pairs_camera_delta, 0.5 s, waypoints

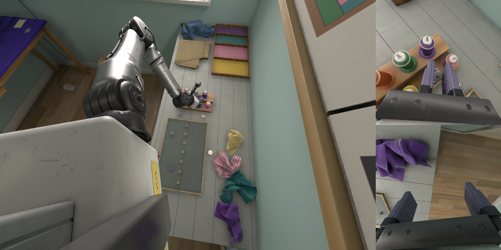R 194 562 496, 0 36 93, 20 91 -35, 94. L 77 -167 813, 64 -19 74, 57 77 -30, 18. Head 79 69. Camera 814, 0 -36 -93

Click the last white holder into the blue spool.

R: position x=+0 y=+0 z=+0 | L: position x=+0 y=-5 z=+8 rotation rx=+0.6 ry=+1.3 rz=-1.9 grip=-10
